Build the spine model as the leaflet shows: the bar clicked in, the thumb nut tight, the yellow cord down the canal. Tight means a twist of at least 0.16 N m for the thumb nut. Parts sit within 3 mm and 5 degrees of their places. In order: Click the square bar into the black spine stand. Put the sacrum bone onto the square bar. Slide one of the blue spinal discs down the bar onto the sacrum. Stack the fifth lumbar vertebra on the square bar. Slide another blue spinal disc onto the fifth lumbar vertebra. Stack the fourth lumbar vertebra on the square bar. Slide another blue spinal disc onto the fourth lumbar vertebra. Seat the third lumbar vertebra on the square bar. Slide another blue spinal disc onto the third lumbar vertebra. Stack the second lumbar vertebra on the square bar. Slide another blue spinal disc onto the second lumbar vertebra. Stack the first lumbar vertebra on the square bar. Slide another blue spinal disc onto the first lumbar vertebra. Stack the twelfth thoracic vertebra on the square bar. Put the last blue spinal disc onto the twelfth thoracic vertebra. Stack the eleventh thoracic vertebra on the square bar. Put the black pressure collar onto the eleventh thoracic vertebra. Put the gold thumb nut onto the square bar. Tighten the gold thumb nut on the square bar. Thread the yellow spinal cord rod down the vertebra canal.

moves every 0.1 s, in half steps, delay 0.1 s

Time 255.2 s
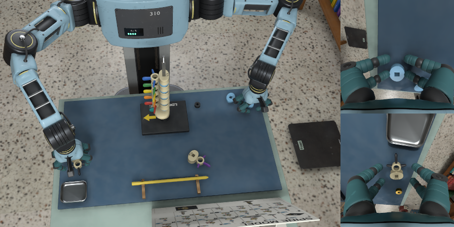C558 R428788380497599511404500473058t519463631i519537631m481537631r481463631e392721440 L580805445500600500404500473022t519519610i519481610m481477610r481522610e607740516

Lr500498498
Lt500500499
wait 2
L500498502
L500494502
L500486502
L498478502
L498468502
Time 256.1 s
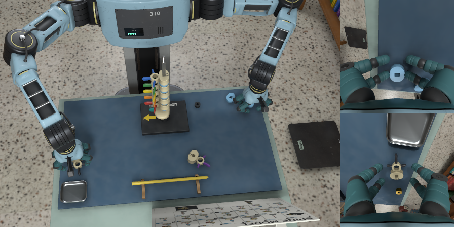C558 R428788380497599511404500473058t519463631i519537631m481537631r481463631e392721440 L580805445500600500404500473026t519522608i519480608m481477608r481522608e607740516

L496452499
L492434499
L478408495500496500500
L463388493500494500500
L447374491502486500500
